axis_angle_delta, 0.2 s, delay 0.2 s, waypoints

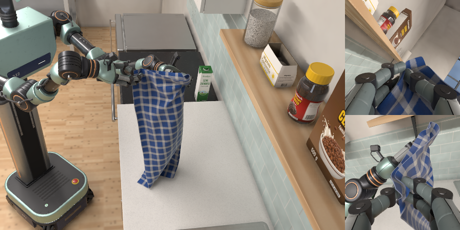R 731 38 1474, 51 79 -34, 79 -59 -19, 0, tips 0 -8 146, 12 6 148, -12 6 148. L 874 134 1475, 88 -33 34, -48 -68 55, 0, tips 0 8 146, 12 -3 148, -12 -4 146. Camera 1348 -702 2194, -38 62 -68, 80 59 9

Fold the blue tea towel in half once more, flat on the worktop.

right position: -0.1 -0.1 0.6; rotation: 0.41 0.59 0.69 0.7; thumb: 0.0 1.9 -1.0; index: 0.0 -1.6 -0.7; middle: 0.0 -1.6 -0.7
left position: 0.0 0.0 0.3; rotation: 0.07 0.29 -0.96 0.3; thumb: 0.0 -1.8 -0.9; index: 0.0 1.6 -0.8; middle: 0.0 1.1 -0.6
